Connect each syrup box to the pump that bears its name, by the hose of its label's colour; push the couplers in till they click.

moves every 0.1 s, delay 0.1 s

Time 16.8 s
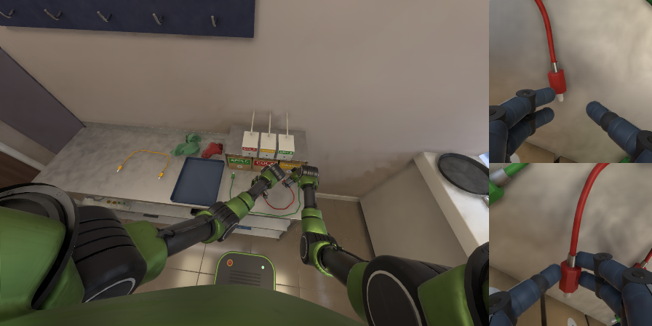C556 R563725363460592503444478420012t500484644i512513646m488513647e561653264 L519723350502599516404506472031t500525645i512476647m488476647e479644284

L505499496
L511498492
L516498489
L516498489501500500500
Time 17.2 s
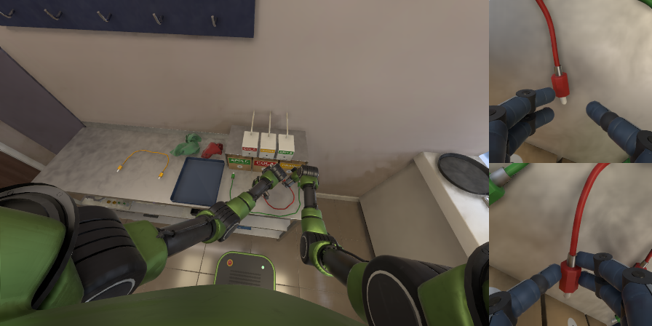C556 R563725363460592503444478420012t500484644i512513646m488513647e560653264 L522723348502599516404506472031t500525645i512476647m488476647e480643284

L512499491
hold
hold
L500499499500500500500
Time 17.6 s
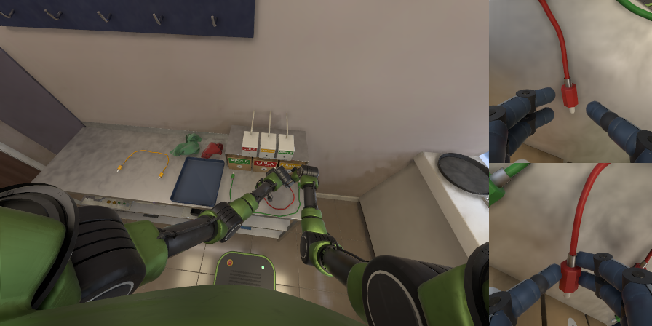C556 R563725363460592503444478420012t500484644i512513646m488513647e560653264 L525723346501599516404506472031t500525645i512476647m488476647e482643284

hold
hold
L500506500
L500514501500499500500
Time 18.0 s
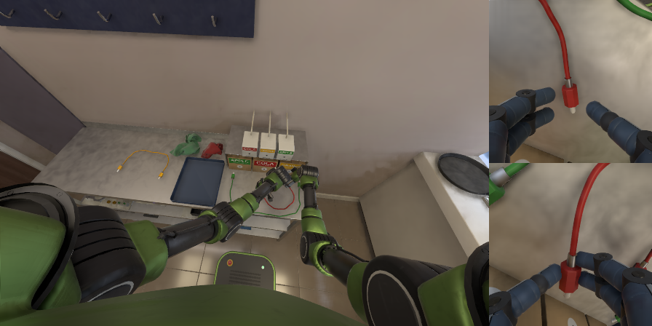C556 R563725363460592503444478420012t500484644i512513646m488513647e560653264 L525723346501599516404506472031t500525645i512476647m488476647e482643284

L500520501
L499522502
L500520502
L499518502
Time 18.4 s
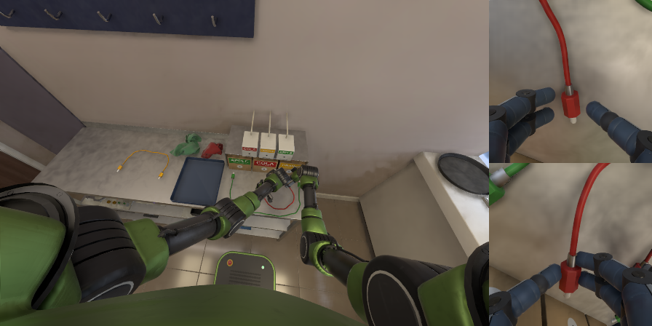C556 R563725363460592503444478420012t500484644i512513646m488513647e560653264 L525730347501599516405506471031t500525645i512476647m488476647e485639287

L499513501
L499509500
hold
hold
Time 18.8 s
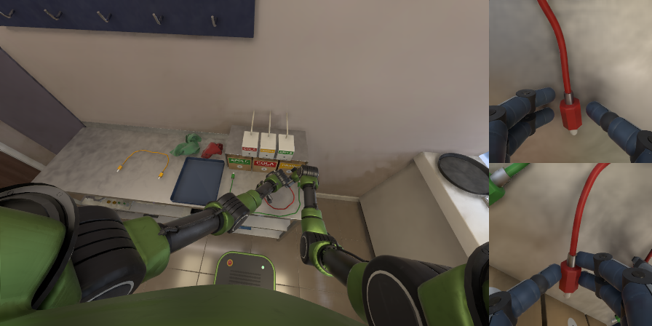C556 R563725363460592503444478420012t500484644i512513646m488513647e560653264 L526733348501599516405505471032t500525645i512476647m488476647e488637290

hold
Lt500497501i500504500m500504500
Li500505500m500505500
Lt500496501i500505500m500505500
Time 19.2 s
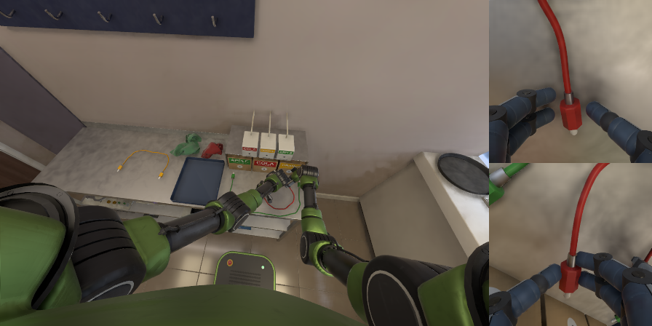C556 R563725363460592503444478420012t500484644i512513646m488513647e561653264 L526733348500599516405505471028t500524645i512479647m488479647e488636291

Lt500495500i500505500m500505500
Lt500495500i500505500m500505500
Lt500495500i500505500m500505500
Lt500495500i500505500m500505500
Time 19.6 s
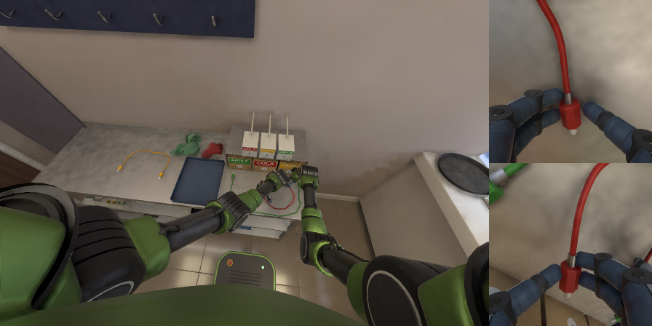C556 R563725363460592503444478420012t500484644i512513646m488513647e561653264 L526733348500599516405505471018t500520645i512485647m488484647e488636291

Lt500495500i500505500m500505500
Lt500500499i500505500m500501500
Lt500494498i500504498m500505498
L498501499t500482492i500512494m500513494
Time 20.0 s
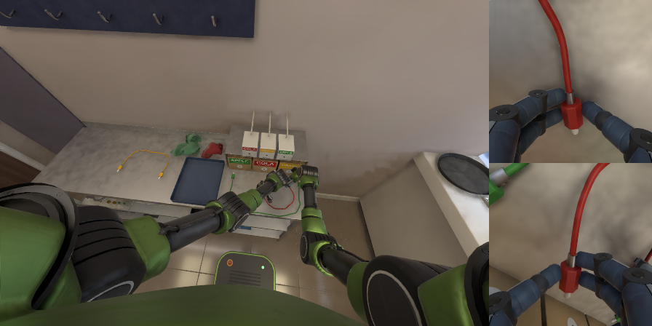C556 R563725363460592503444478420012t500484644i512513646m488513647e561653264 L526733348501599516405506471015t500519645i512488647m488486647e488636291

Lt500472486i500519490m500521490
Lt500471485i500522489m500523489
hold
Lt500478490i500517493m500519492
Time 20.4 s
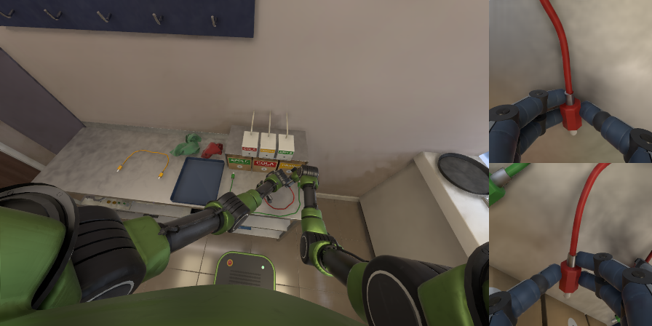C556 R563725363460592503444478420012t500484644i512513646m488513647e560653264 L526733348501599516405506471012t500516644i512488646m488487646e488637290

Lt500481492i500515494m500516493
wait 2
R496499499500505501500 L499491499t500479491i500516493m500518492
R495499498499510501500 L498481500t500477489i500518492m500520491
R502499493498516502500 L497465503501502499500t500481492i500515494m500517493
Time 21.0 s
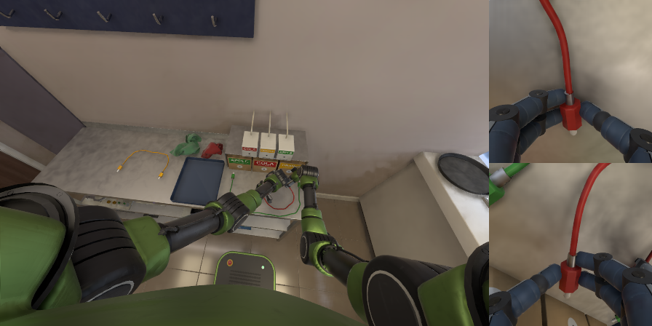C556 R563725363460592504442478422012t500484644i512513646m488513647e560653263 L525732348501599516405506471012t500516644i512488646m488487647e486638289

R510498487497519503500 L493455506502504498500
R513497485497521503500 L485455514503509497500t500478490i500517493m500519492
R507495488496522503500 L478460522504514496500t500475488i500519491m500521490
R490494496495522503500 L473467529504518495500t500473486i500522490m500523489
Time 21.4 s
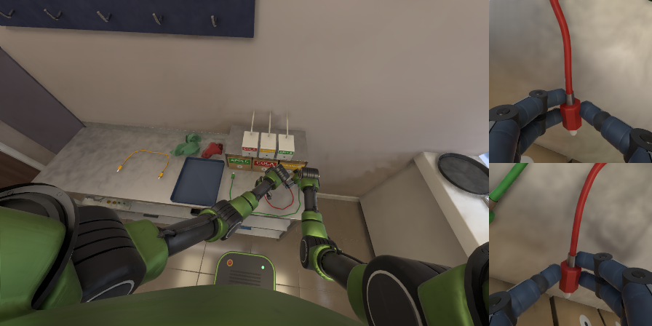C556 R566724360458590509428474436012t500484644i512513646m488513647e560654259 L523720351504598518403508477012t500516644i512488646m488487647e479644284

R470494505495522503500 L471470532503520495500
R453494512494522503500 L470466532502521496500t500475488i500520491m500521490
R442493514494522503500 L470458529502521496500t500478490i500518492m500519491
R436494509494522503500 L470451520502521496500t500481492i500515493m500517493
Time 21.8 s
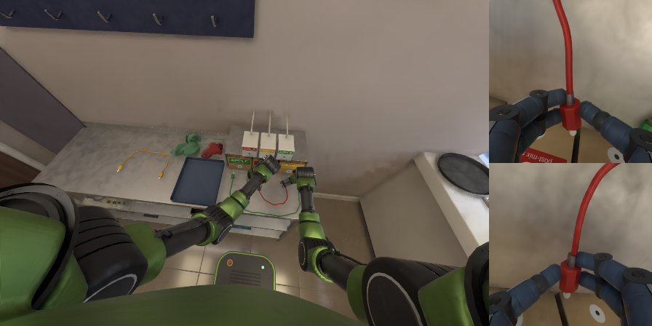C556 R556723362458590514416468456012t500484644i512513646m488513647e557654262 L515710361514597519401514498011t500516644i512488646m488487647e471647283

R435495505494522503500 L471447514502521496500
R438499506495521503500 L473449512502520497500t500478490i500517492m500519491
R445503510495519503500 L476455516501518497500t500476488i500519491m500521490
R461507515496514502500 L484469520501513498500t500473486i500521489m500523489
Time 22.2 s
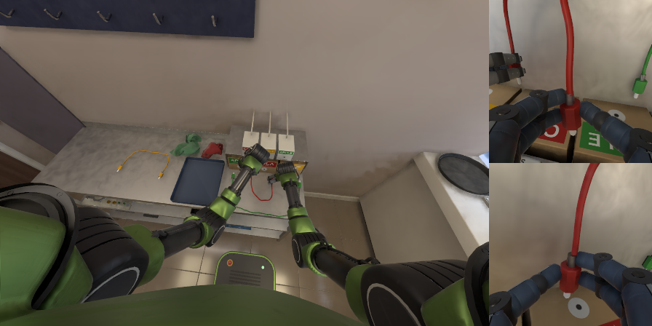C556 R537722365459589519409463480012t500484644i512512646m488513647e552652266 L507693367522596516404519521012t500516644i512488646m488487647e466649281

R477509519497509502500 L491482522t500475488i500520491m500521490
R490508517498505501500 L497491519t500481491i500515493m500517492
R496505512 L500495513t500481492m500517493
R499502506
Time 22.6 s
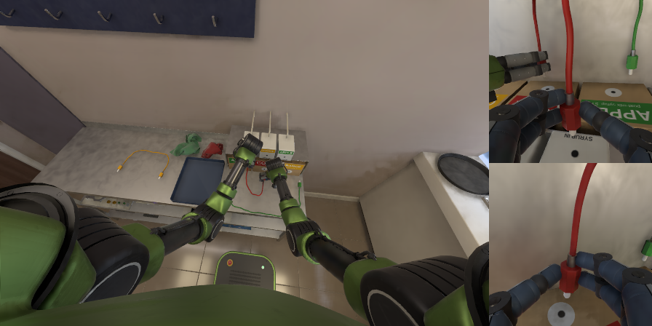C556 R529725370460589520409461490012t500484644i512512646m488513647e550649274 L504688373525596514407520529012t500516644i512488646m488486647e466648285

L500498501
hold
L500499500500500500500
hold
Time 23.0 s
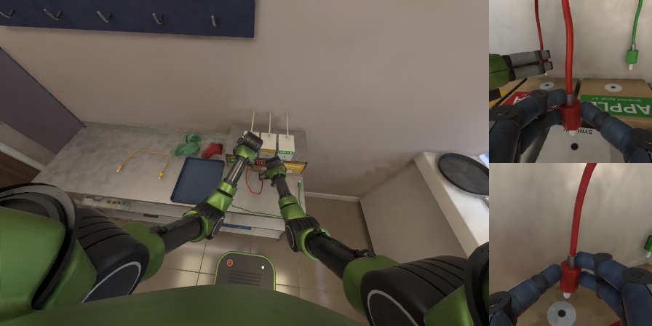C556 R529725371460589520409461491012t500484644i512512646m488513647e549649275 L504687374525596515406520529012t500516644i512488646m488486647e466647286

hold
hold
hold
R503499506 L501499505499500500500
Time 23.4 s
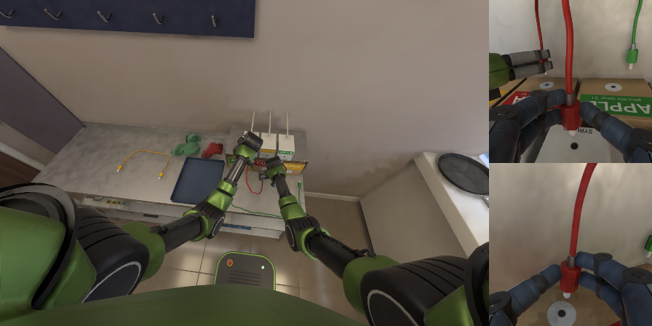C556 R529725371460589520409461491012t500484644i512512646m488513647e549648275 L504687375525596514406520530012t500516644i512488646m488486647e467647286

R505498513 L502500512499499500500
R506498516 L502500515
R505499513 L502501514499499500500
R503499508 L502500512
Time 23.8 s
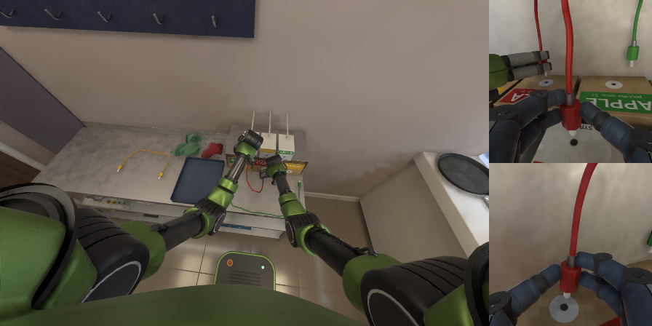C556 R530725375460589520409461491012t500484644i512512646m488513647e549646280 L505688378524596514406520529012t500516644i512488646m488486647e468645290

R502498506 L501499509
R501498505 L501498507
R501499506 L501499505
R501499507 L501499504
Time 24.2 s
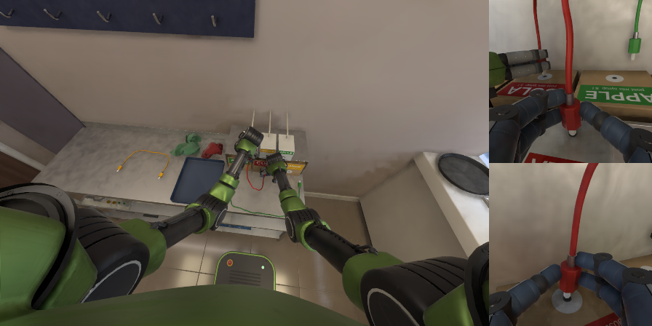C556 R531725377460589520409461491012t500484644i512512646m488513647e549645282 L505688381524596513406520528012t500516644i512488646m488486647e469643293

R501499507
R501499505
Lt500478490i500517492m500519491
Rt500522490i500482492m500481491 Lt500476488i500520491m500521490
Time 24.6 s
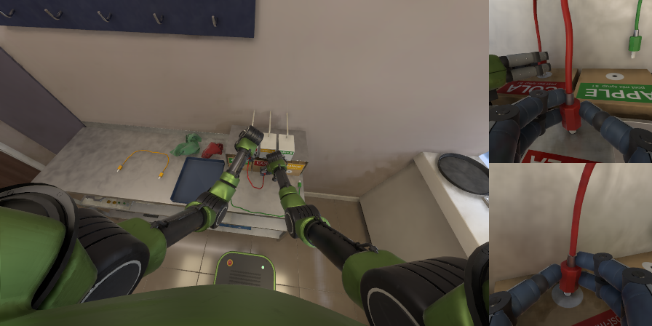C556 R531725380460589519409461491012t500484644i512512646m488514647e549643285 L505688382524596513406520528012t500516644i512488646m488486647e469643294

Rt500524488i500480491m500479490 Lt500473486i500522489m500523488
Rt500527486i500478490m500476489
hold
L500499500m500523489
R501499502i500478489 L500499501
R501499505 L500499505
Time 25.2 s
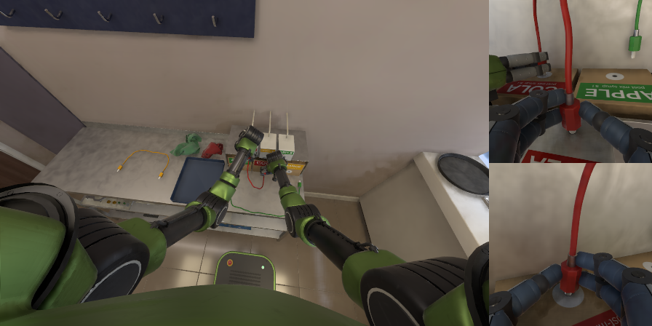C556 R531725380460589519409461491012t500484644i512512646m488514647e549643285 L505688383524596513406520528011t500516644i512488646m488486646e469643294

R501499510 L501499509
R502499513 L502499513
R502499514 L502499514
R502498514 L502498514
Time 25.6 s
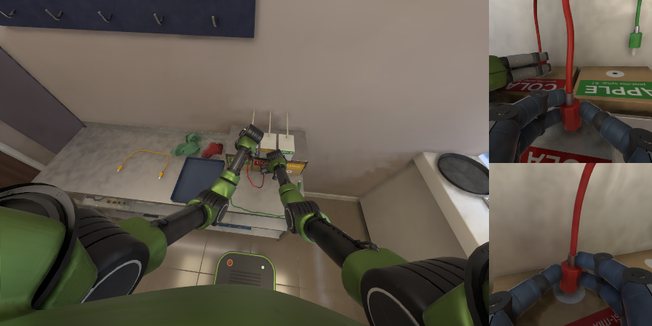C556 R532725383460589519409461491011t500485644i512513646m488514647e549641290 L506688386524596513406520528011t500516644i512488646m488486646e470641297

R502499514 L502499513
R502499512 L502499511
R501499509
R501499506 L501499505
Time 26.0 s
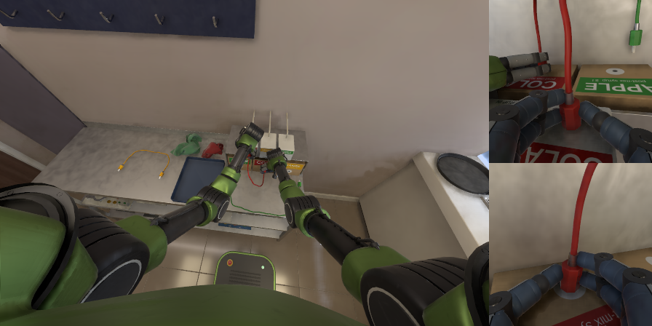C556 R532725385460590519409461491011t500485643i512513646m488514647e549639294 L506688388524596512406520528011t500515644i512488646m488486647e471640300

R500499501 L500499500
R500499498 L500499497
R500499496 L500499495
R500499496 L500499495
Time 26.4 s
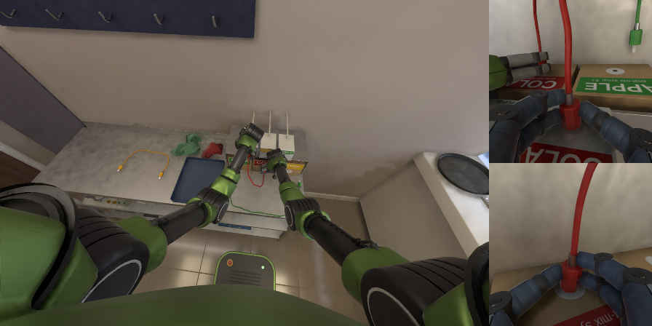C556 R532725383460589519409461491011t500485643i512513646m488514647e549641289 L506688386524596513406520528011t500516644i512488646m488486647e470641297

hold
Lt500476488i500520491m500522490
Lt500481492i500515493m500517493
Lt500479490i500517492m500519491
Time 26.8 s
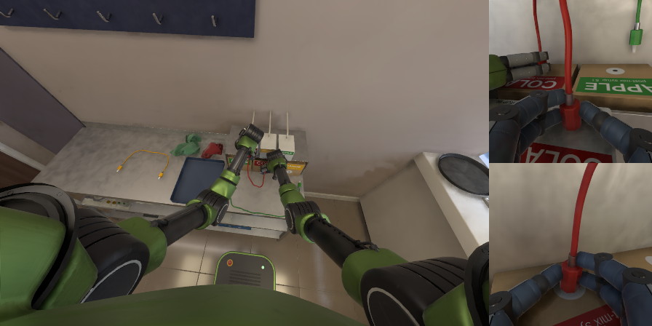C556 R532725382460589520409461491011t500485643i512513646m488514647e549642287 L505687384524596513406520528012t500516644i512488646m488486647e470641295

Rt500521490i500482492m500480491 Lt500476488i500519491m500521490
Rt500518492i500484493m500483492 Lt500475487i500520490m500522489
R500499498t500512496i500490496m500489495 L500500497t500482492i500513494m500515493
R501498498t500500499i500502499m500500498 L499498497t500497499i500499499m500501498
R504490495500501500500t500491501i500510500m500508499 L496490493501499499500t500508502i500489501m500491500
R508480491500503501500t500490502i500511501m500509500 L491481488503497499500t500510502i500488501m500490500
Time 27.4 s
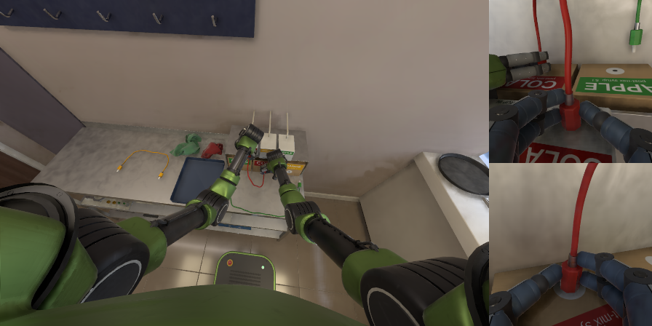C556 R532725381460589520408461491018t500482644i512516646m488517646e549642286 L505687384525596513406520528016t500518644i512485646m488483646e470642294

R512468484500508503500t500491502i500509501m500509501 L482475482506492497500t500510501i500489500m500490500
R512463478500513506500t500496501i500504501m500504501 L474475479507486495500t500504500i500495500m500496500
R509467476500518508500t500499500i500501500m500501500 L469484480507481493500i500499500
R505473476499521509500t500501500 L467494483506478493500t500499500
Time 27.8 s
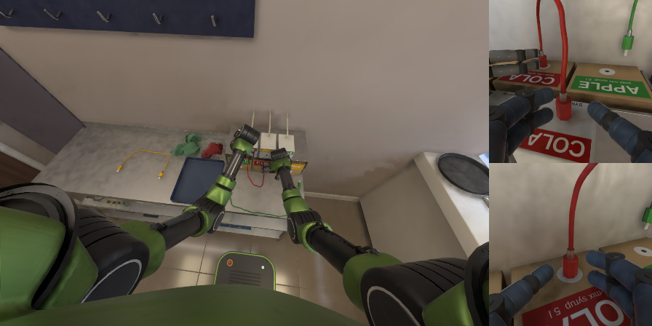C556 R535715377458587525410456502033t500474646i512524647m488525647e551648277 L498680379527593523404523518033t500526645i512475647m488475646e465647288

R502482479499522510500 L468506486504476492500
R500488482498523510500 L469513489502476492500
R500493483498523509500 L472519490501475492500
R499496484497524509500 L473521491501475492500
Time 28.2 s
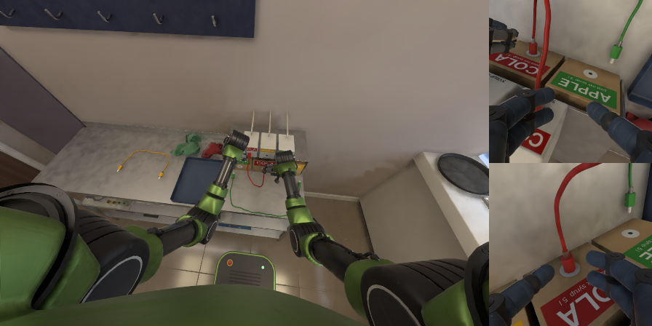C556 R536710371457583534418448524032t500475646i512524647m488524647e553651270 L489683376527590534405531493032t500525645i512476647m488476646e459651281

R499498485497524508500 L474524491501475492500
R499500486497524508500 L473525492501475492500
R500500487497524507500 L475525492500476491500
R500500487497524507500 L476524492500476491500
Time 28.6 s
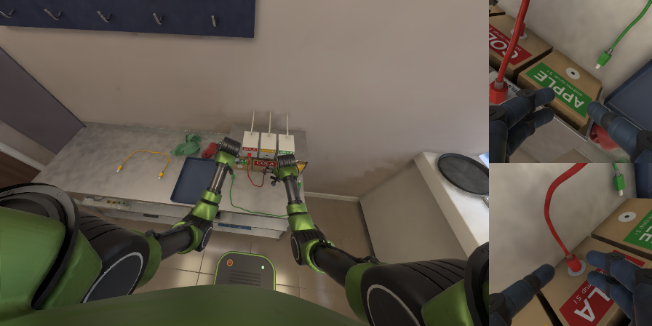C556 R536710367460581543433442546032t500475646i512524647m488524647e554653265 L480690374525587542414540468032t500525645i512476647m488476646e455653276

R500500488496524507500 L478522493500476491500
R500499489496524507500 L479521493499475491500
R500499489496524506500 L481519494499476491500
R500498490496524506500 L483518494499476491500
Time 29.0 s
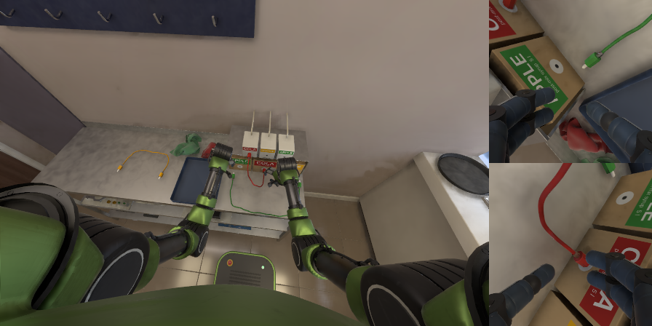C556 R536710364467580550452440564032t500475646i512524647m488524647e554654261 L474697372522585548430548447032t500525645i512476647m488476646e452654272

R500497491496524506500 L485516494499476490500
R499497491496525506500 L487513495499476490500
R499497492495525505500 L489511495499476490500
R498496493495524505500 L491509496498476490500
